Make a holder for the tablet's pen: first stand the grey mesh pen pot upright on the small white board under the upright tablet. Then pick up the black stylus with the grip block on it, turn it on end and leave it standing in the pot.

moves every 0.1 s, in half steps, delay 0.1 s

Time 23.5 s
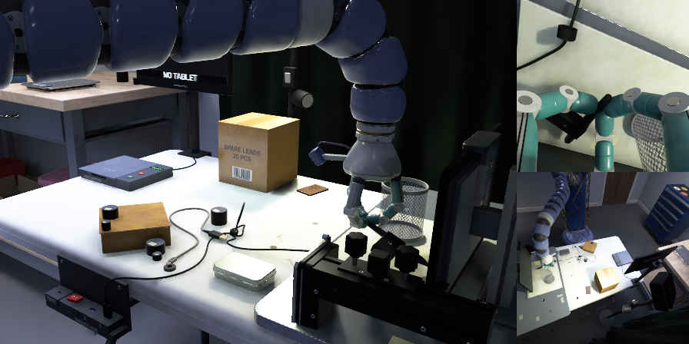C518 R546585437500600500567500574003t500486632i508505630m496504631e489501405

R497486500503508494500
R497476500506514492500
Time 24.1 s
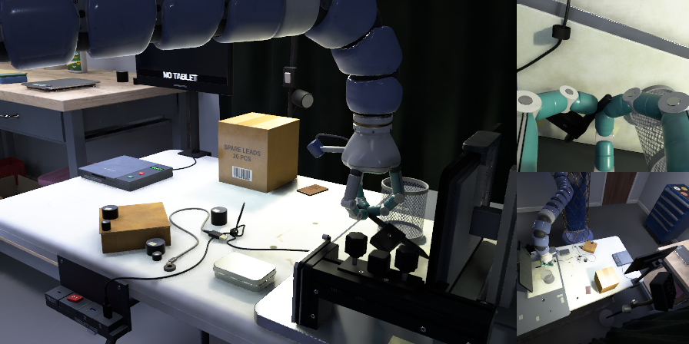C518 R546580437507600504575492565003t500486632i508505630m496504631e480497406

R497446500514540480500
R499444501516540479500
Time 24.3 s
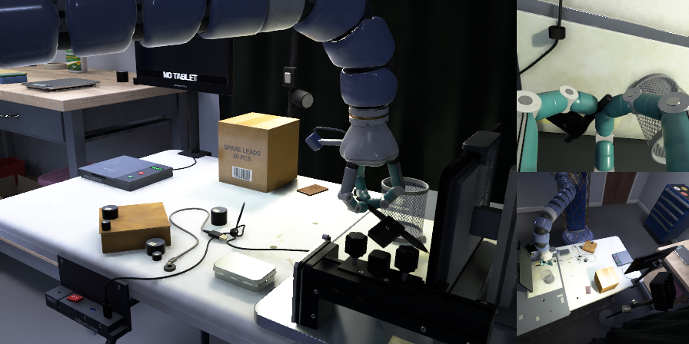C518 R546576437513599507581486557003t500486631i508505630m497504631e475496406

R501444501519542479500
R503446500519540479500
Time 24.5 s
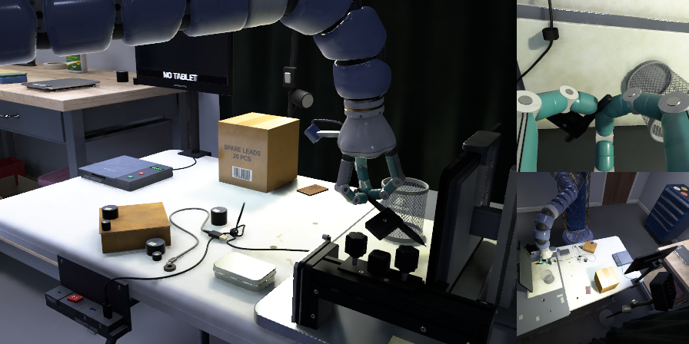C518 R546572437519598510586479546003t500486631i508505630m497504631e470496406

R501450499520540480500m511490490
R503452500520540483500
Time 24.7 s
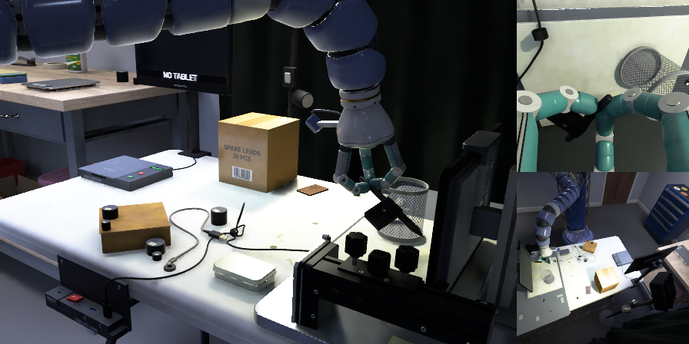C518 R547567437526596513589471534003t500486631i508505630m497504631e465496405

R506460497519534485500
R506468500514526489500
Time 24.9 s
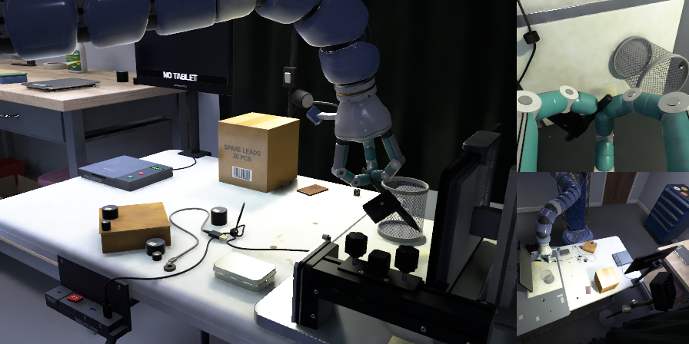C518 R548564438531594515591466523003t500486631i508505630m496504631e461496405

R503476500510520490500
R501478501510516493500
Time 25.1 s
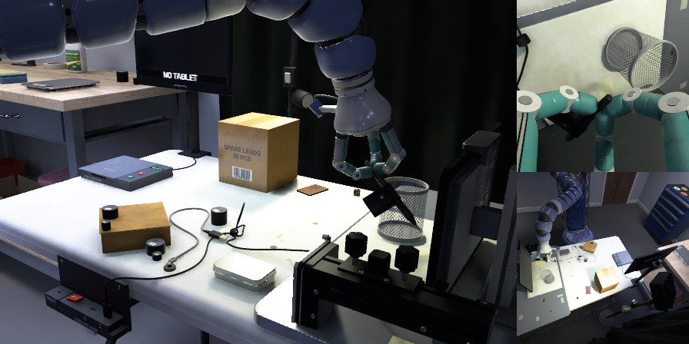C518 R549561437535592517591462515003t500486631i508505630m497504631e460497404

R500480503510516493500e525626454
R501478504513518490500e532626441
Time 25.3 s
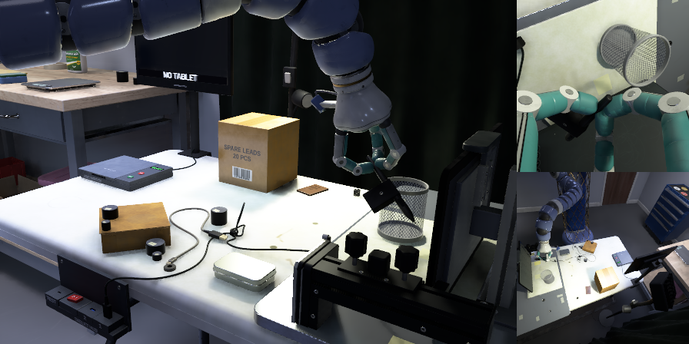C518 R549560437538591517591460510003t500486631i508505630m497504631e460502403

R499474507518524490500e538618430
R498472510524530488500e536610423
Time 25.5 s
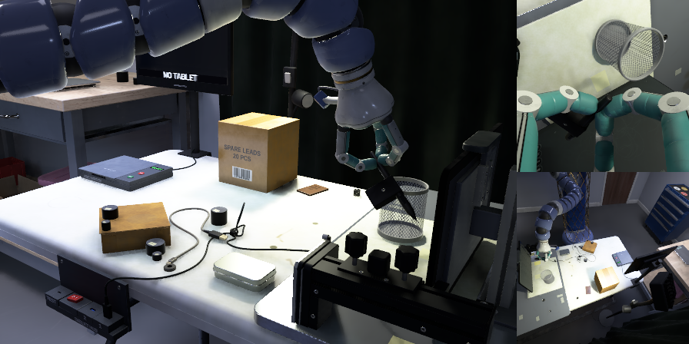C518 R551557437540590518591458505003t500486631i508505630m497504631e461508400

R496470513530536488500t500513491m510489491e532598418
R497468514534540486500e531584423
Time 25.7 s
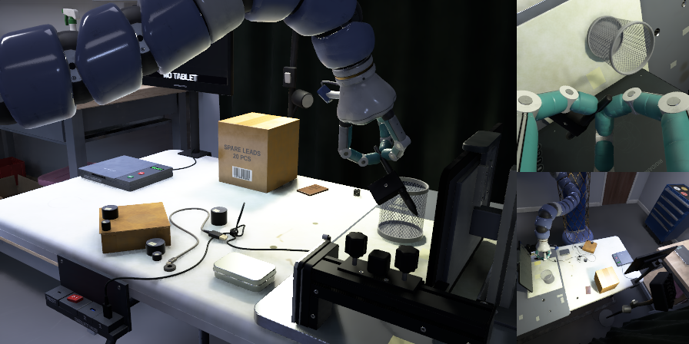C518 R551555437544588519590456497003t500486631i508505630m497504631e463514395

R500468511537542486500e526568430
R504468510538542488500e522552442
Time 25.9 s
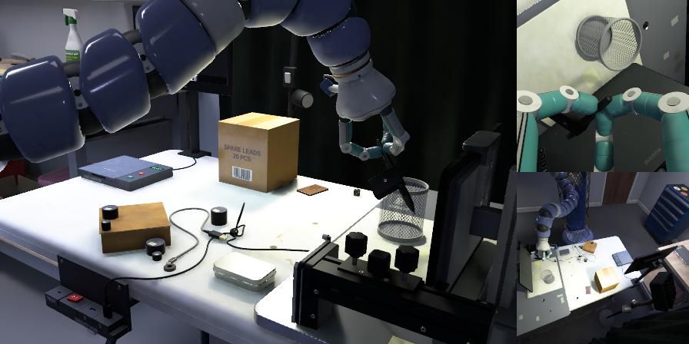C518 R552552438549584521587453483003t500486631i508505630m497504631e465520390

R510468507538538491500e519536454
R514470506537534492500e519530462
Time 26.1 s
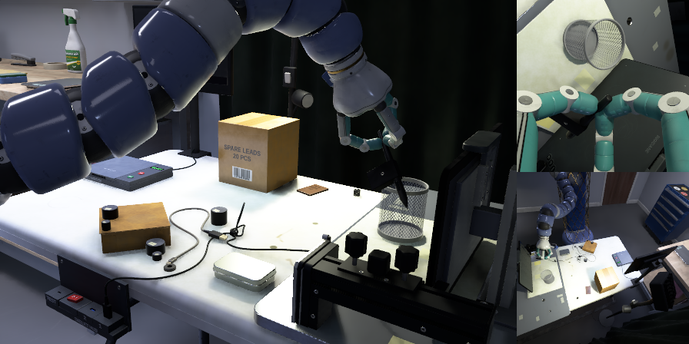C518 R552550439555580524582453468003t500486631i508505630m497504631e467523386

R515470507537532492500e519528468
R518476507537532492500e520534472
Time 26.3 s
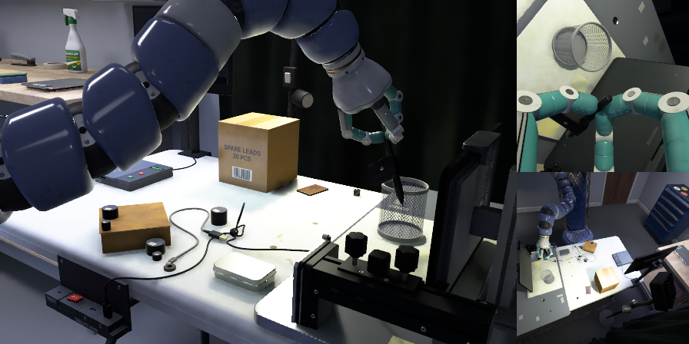C518 R554547440559576526577455456003t500486631i508505630m497504631e468525383

R518476507538532493500e520532478
R521476507538530493500e521534482
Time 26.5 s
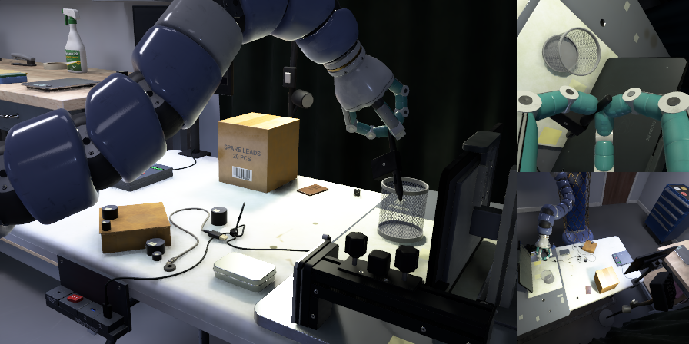C518 R556545441563572528572458444003t500486631i508505630m497504631e470528381

R521476507540530495500e520534486
R521476510540528495500m509489492e520538492
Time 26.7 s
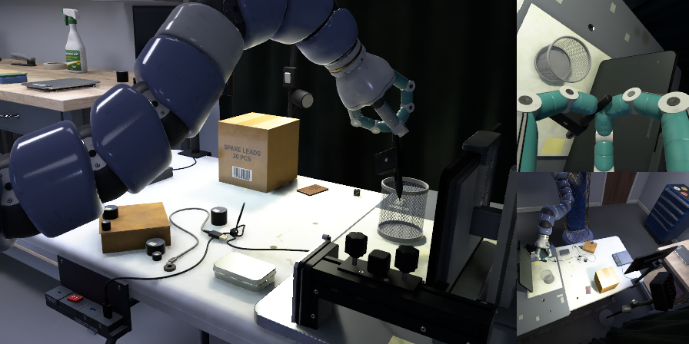C518 R558543442567568530566464434003t500486631i508505630m497504631e471530380

R524478510541528496500e514534495
R525482509541526496500
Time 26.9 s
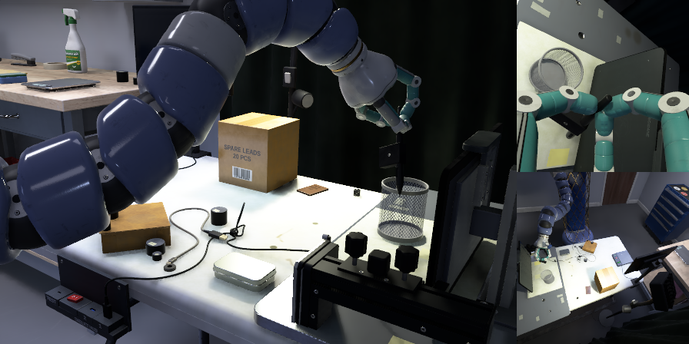C518 R560541442570564531560471425003t500486631i508505630m497504631e473533380

R527482510541526496500
R525486512541526496500
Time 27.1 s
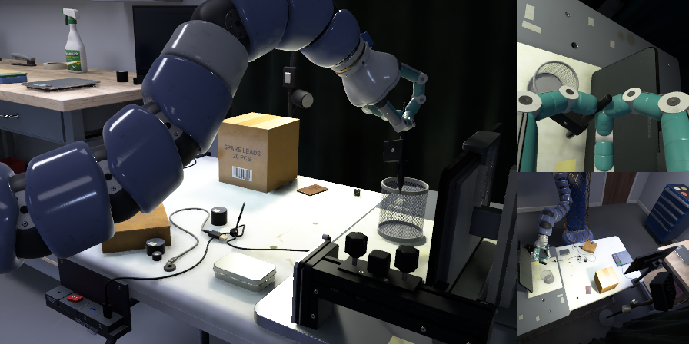C518 R562540443573560533553480418003t500486631i508505630m497504631e473535380

R528488512542524498500
R528490512542524498500
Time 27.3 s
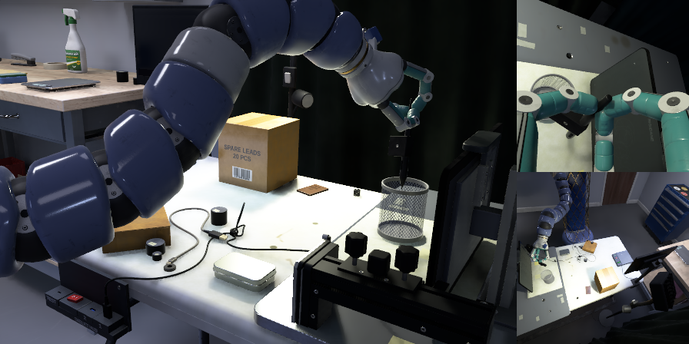C518 R565538444576555534547489412003t500486631i508505630m497504631e473536380

R530492510544522499500
R530492513542522498500
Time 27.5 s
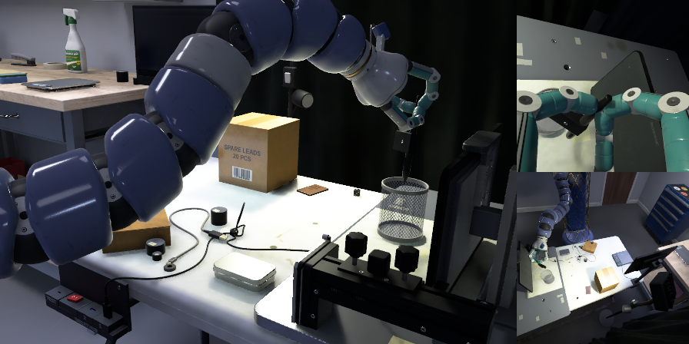C518 R568538445579551535541500409003t500486631i508505630m497504631e473537381

R528496512541518499500
R524494510534516498500
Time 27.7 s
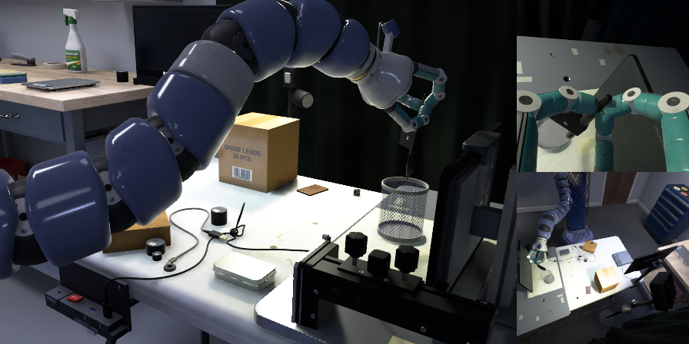C518 R570537446581547536535511407003t500486631i508505630m497504631e473539381

R517496506524512499500
R510496504516508499500
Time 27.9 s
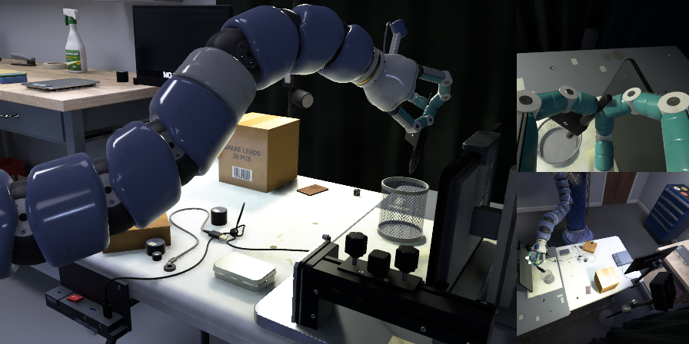C518 R573537447582543537531520407003t500486631i508505630m497504631e472540382

hold
hold
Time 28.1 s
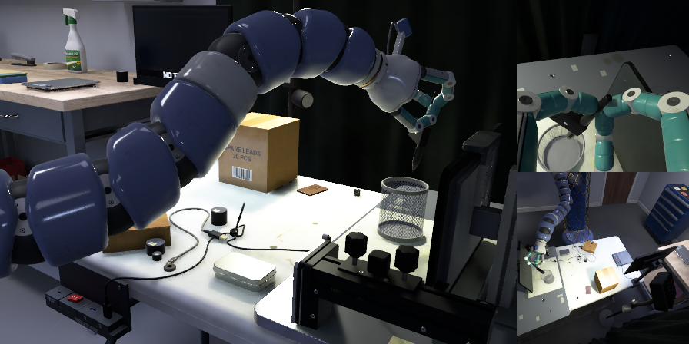C518 R574537448583542537529524407003t500486631i508505630m497504631e472540382

Rt500513490m508488492
hold
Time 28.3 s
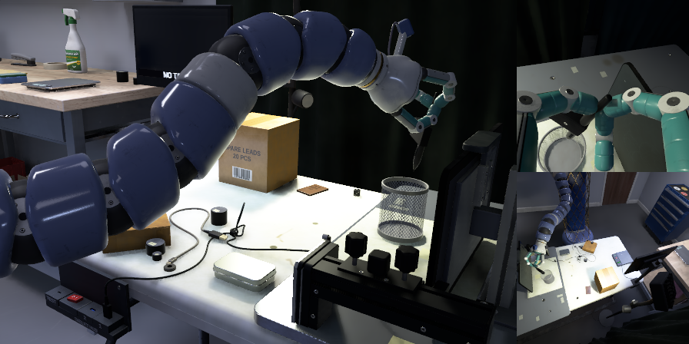C518 R574537448583541537529524407003t500486631i508505630m497504631e472540382

hold
R496506499501500501500
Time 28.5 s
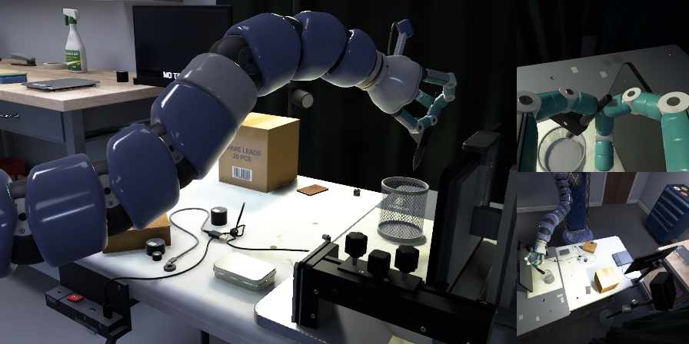C518 R574537448583541537529524407003t500486631i508505630m497504631e472540382

R496520499501500504500
R496544499500500508500
